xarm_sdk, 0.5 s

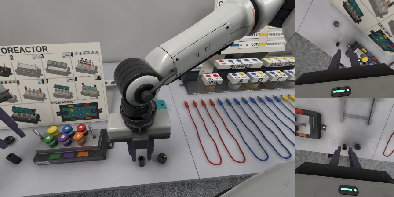R 316 -95 61, 0 0 -100, -34 -94 0, 31. L 495 225 108, 0 0 -100, 48 -88 0, 32. Base. Head -25 43. Camera 145 -35 449, 67 -31 -68, -42 -91 0
right.set_servo_cartesian([316.4, -95.1, 61.5, 180.0, -0.1, -19.8])
right.set_gripper_position(209)
left.set_servo_cartesian([495.5, 224.9, 107.8, -179.8, -0.2, 28.7])
left.set_gripper_position(210)
base.move(0.0, 0.0, 0.0)
head.move(-24.9, 42.6)

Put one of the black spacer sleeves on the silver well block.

right.set_servo_cartesian([316.2, -93.2, 33.4, 180.0, -0.1, -20.3])
left.set_servo_cartesian([495.5, 224.7, 108.0, -179.8, -0.2, 28.6])
